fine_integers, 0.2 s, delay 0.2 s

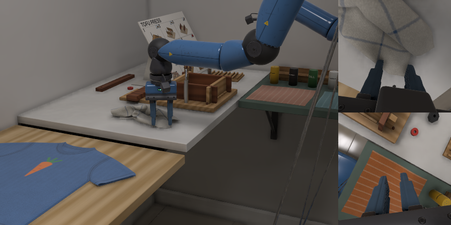R 346 -284 152, 29 -8 -96, 62 -75 25, 22. L 527 172 21, 0 0 -100, -90 -44 0, 40. Base. Camera -119 1388 506, 43 -85 -32, -89 -45 -1
34569,-28419,15175,27564,10295,3599,2230,52693,17192,2101,26630,-16663,-71,4043,0,0,0

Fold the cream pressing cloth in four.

34556,-28414,15190,27562,10294,3601,2230,52760,17133,1304,26646,-16662,-14,4043,-1,-10,-3
